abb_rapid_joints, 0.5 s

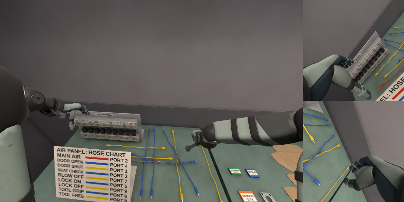R joints 135 19 25 118 38 21 -17, 517 -218 1050, 4 -26 -96, 99 12 1, 27, tips 13 21 104, 20 60 105, 5 60 105, -9 34 55. L joints 161 -12 -59 118 -55 -19 -13, 429 363 1259, 0 0 -100, -100 0 0, 81, tips 13 10 103, 18 -89 104, 3 -89 105, -11 -90 102. Torso joints 844. Base. Camera 142 10 1594, 81 9 -58, 11 -99 0
T_ROB_R: MoveAbsJ [135.0,18.9,25.4,118.5,37.6,20.6,-17.4], vmax, fine, tool0;
T_ROB_R: g_MoveTo 26.5;
T_ROB_R: Set_thumb [13.3,20.7,104.0];
T_ROB_R: Set_index [19.7,59.7,105.0];
T_ROB_R: Set_middle [5.1,59.9,104.9];
T_ROB_R: Set_ring [-8.7,34.1,54.5];
T_ROB_L: MoveAbsJ [160.8,-11.6,-59.4,117.5,-55.0,-19.4,-12.9], vmax, fine, tool0;
T_ROB_L: g_MoveTo 80.6;
T_ROB_L: Set_thumb [12.6,10.3,103.3];
T_ROB_L: Set_index [17.8,-89.0,104.3];
T_ROB_L: Set_middle [3.4,-89.5,105.3];
T_ROB_L: Set_ring [-10.6,-90.1,102.1];
Set_torso [843.7];
Set_base [0.0,0.0,0.0];

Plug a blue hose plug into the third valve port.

T_ROB_R: MoveAbsJ [119.9,15.1,19.8,114.9,34.2,35.7,-20.4], vmax, fine, tool0;
T_ROB_R: g_MoveTo 34.3;
T_ROB_R: Set_thumb [12.8,15.5,104.7];
T_ROB_R: Set_index [19.7,63.0,105.4];
T_ROB_R: Set_middle [5.1,62.3,105.3];
T_ROB_R: Set_ring [-8.7,34.4,55.6];
Set_base [-0.1,-0.1,0.0];
